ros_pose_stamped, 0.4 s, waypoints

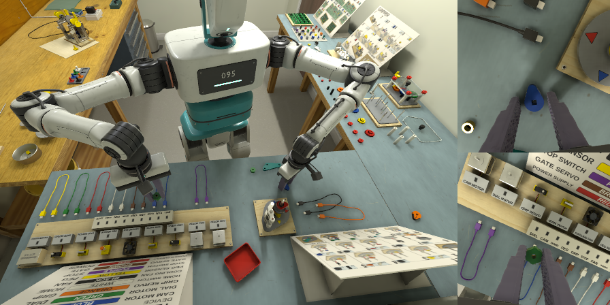R 391 -321 198, 0 0 -100, 2 -100 0, 23. L 428 156 18, 0 0 -100, 31 -95 0, 40. Base. Camera 709 -224 782, -54 23 -81, 36 93 2
right_pose: {position: {x: 0.3907, y: -0.3211, z: 0.1978}, orientation: {x: 1.000, y: 0.012, z: 0.001, w: 0.001}}
right_gripper: {position: 0.0227}
left_pose: {position: {x: 0.4279, y: 0.1555, z: 0.0183}, orientation: {x: -0.987, y: -0.158, z: 0.002, w: 0.002}}
left_gripper: {position: 0.0405}
base: {forward: 0.0000, left: 0.0000, turn_left: 0.000}

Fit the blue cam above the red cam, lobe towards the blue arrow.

right_pose: {position: {x: 0.3905, y: -0.3210, z: 0.1978}, orientation: {x: 1.000, y: 0.007, z: -0.002, w: 0.001}}
right_gripper: {position: 0.0005}
left_pose: {position: {x: 0.4283, y: 0.1546, z: 0.0130}, orientation: {x: -0.988, y: -0.154, z: 0.001, w: 0.001}}
left_gripper: {position: 0.0005}
base: {forward: 0.0001, left: 0.0000, turn_left: 0.000}
